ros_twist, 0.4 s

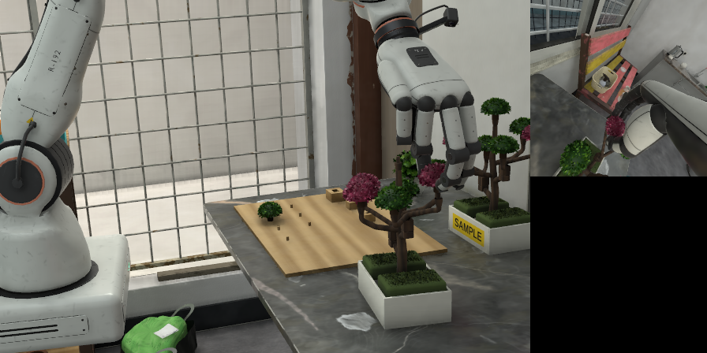R 659 -171 245, 1 2 -100, 18 -98 -1, 46, tips 21 30 177, 34 96 178, 9 97 178, -14 61 79, -31 59 72. Base. Camera 289 -1169 544, 11 96 -27, 99 -13 -6

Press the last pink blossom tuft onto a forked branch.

twist: {linear: {x: 0.000, y: 0.000, z: -0.014}, angular: {x: 0.00, y: 0.00, z: 0.00}}
gripper: {position: 0.031}
thumb: {thumb_x: 0.000, thumb_y: 0.000, thumb_z: 0.000}
index: {index_x: 0.000, index_y: 0.000, index_z: 0.000}
middle: {middle_x: 0.000, middle_y: 0.000, middle_z: 0.000}
ring: {ring_x: 0.000, ring_y: 0.000, ring_z: 0.000}
little: {little_x: 0.000, little_y: 0.000, little_z: 0.000}
cmd_vel: {linear: {x: 0.000, y: 0.000}, angular: {z: 0.000}}
